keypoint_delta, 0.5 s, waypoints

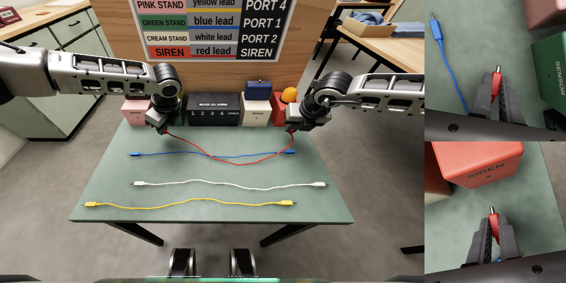R 278 391 383, 4 94 34, 99 0 -10, 11. L -173 388 375, -31 94 15, 43 0 90, 11. Base. Head 0 50. Camera 447, 0 77 64, 100 0 0

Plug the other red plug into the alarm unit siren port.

R505501502497499497486499503 L507499500498500494505500514 B500500500
